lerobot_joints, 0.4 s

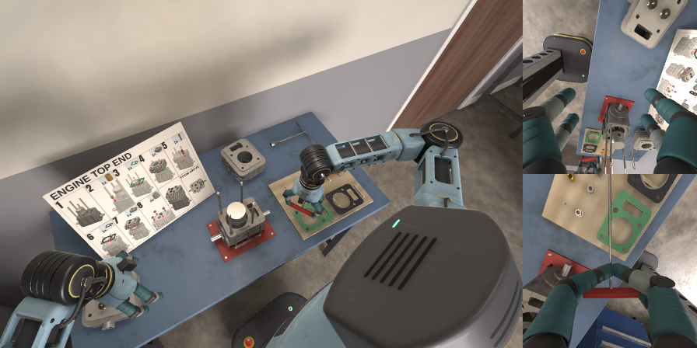R joints 83 64 -90 134 -97 90 45, 341 -204 172, -3 -4 -100, -91 -41 4, 0, tips 19 0 127, 19 8 128, -19 43 131, -19 -41 131. L joints 92 85 -78 128 -74 91 53, 363 273 282, 3 -20 -98, 99 14 0, 82, tips 19 49 131, 19 -49 131, -19 -49 131, -19 49 131. Torso joints 730. Base. Camera 135 154 923, 41 -35 -84, -58 -81 6
{"right_j1.pos": 82.6, "right_j2.pos": 64.4, "right_j3.pos": -90.4, "right_j4.pos": 134.0, "right_j5.pos": -96.7, "right_j6.pos": 89.6, "right_j7.pos": 45.5, "right_grip.pos": 0, "right_thumb_x.pos": 18.6, "right_thumb_y.pos": -0.5, "right_thumb_z.pos": 126.6, "right_index_x.pos": 18.6, "right_index_y.pos": 8.1, "right_index_z.pos": 127.5, "right_middle_x.pos": -18.6, "right_middle_y.pos": 43.1, "right_middle_z.pos": 130.8, "right_ring_x.pos": -18.6, "right_ring_y.pos": -41.4, "right_ring_z.pos": 131.0, "left_j1.pos": 91.8, "left_j2.pos": 84.7, "left_j3.pos": -77.8, "left_j4.pos": 128.4, "left_j5.pos": -74.0, "left_j6.pos": 91.5, "left_j7.pos": 53.2, "left_grip.pos": 74, "left_thumb_x.pos": 18.6, "left_thumb_y.pos": 49.5, "left_thumb_z.pos": 131.4, "left_index_x.pos": 18.6, "left_index_y.pos": -49.1, "left_index_z.pos": 131.0, "left_middle_x.pos": -18.6, "left_middle_y.pos": -49.1, "left_middle_z.pos": 131.0, "left_ring_x.pos": -18.6, "left_ring_y.pos": 49.1, "left_ring_z.pos": 131.0, "t1.pos": 730.1, "forward.pos": 0.0, "left.pos": 0.0, "turn_left.pos": 0.0}

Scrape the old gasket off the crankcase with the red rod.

{"right_j1.pos": 82.9, "right_j2.pos": 59.8, "right_j3.pos": -90.0, "right_j4.pos": 141.1, "right_j5.pos": -91.4, "right_j6.pos": 88.5, "right_j7.pos": 21.2, "right_grip.pos": 0, "right_thumb_x.pos": 18.6, "right_thumb_y.pos": 28.5, "right_thumb_z.pos": 100.6, "right_index_x.pos": 18.6, "right_index_y.pos": -34.5, "right_index_z.pos": 83.6, "right_middle_x.pos": -18.6, "right_middle_y.pos": -23.9, "right_middle_z.pos": 93.6, "right_ring_x.pos": -18.6, "right_ring_y.pos": 23.9, "right_ring_z.pos": 92.8, "left_j1.pos": 91.8, "left_j2.pos": 84.6, "left_j3.pos": -77.8, "left_j4.pos": 128.4, "left_j5.pos": -74.0, "left_j6.pos": 91.5, "left_j7.pos": 53.2, "left_grip.pos": 74, "left_thumb_x.pos": 18.6, "left_thumb_y.pos": 49.7, "left_thumb_z.pos": 131.4, "left_index_x.pos": 18.6, "left_index_y.pos": -49.4, "left_index_z.pos": 131.0, "left_middle_x.pos": -18.6, "left_middle_y.pos": -49.4, "left_middle_z.pos": 131.0, "left_ring_x.pos": -18.6, "left_ring_y.pos": 49.5, "left_ring_z.pos": 131.0, "t1.pos": 729.9, "forward.pos": -0.1, "left.pos": 0.0, "turn_left.pos": 0.0}
